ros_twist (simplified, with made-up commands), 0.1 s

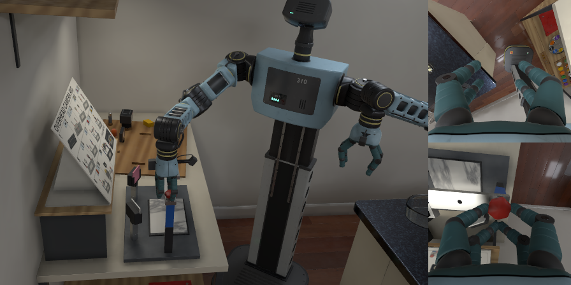R 629 -196 252, 0 0 -100, 75 67 0, 30, tips 19 -23 130, 19 23 131, -19 2 131, -19 -7 131. L 361 301 400, 0 0 -100, 0 -100 0, 60, tips 19 38 131, 19 -38 131, -19 -37 131, -19 38 131. Base. Camera 1510 353 978, -81 -37 -46, -46 89 9

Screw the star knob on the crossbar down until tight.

right_twist: {linear: {x: 0.000, y: 0.000, z: 0.000}, angular: {x: 0.00, y: 0.00, z: 0.00}}
right_gripper: {position: 0.021}
right_thumb: {thumb_x: 0.000, thumb_y: -0.091, thumb_z: 0.020}
right_index: {index_x: 0.000, index_y: 0.141, index_z: 0.040}
right_middle: {middle_x: 0.000, middle_y: 0.131, middle_z: 0.060}
right_ring: {ring_x: 0.000, ring_y: -0.141, ring_z: 0.060}
left_twist: {linear: {x: 0.000, y: 0.000, z: 0.000}, angular: {x: 0.00, y: 0.00, z: 0.00}}
left_gripper: {position: 0.060}
left_thumb: {thumb_x: 0.000, thumb_y: 0.000, thumb_z: 0.000}
left_index: {index_x: 0.000, index_y: 0.000, index_z: 0.000}
left_middle: {middle_x: 0.000, middle_y: 0.000, middle_z: 0.000}
left_ring: {ring_x: 0.000, ring_y: 0.000, ring_z: 0.000}
cmd_vel: {linear: {x: 0.000, y: 0.000}, angular: {z: 0.00}}
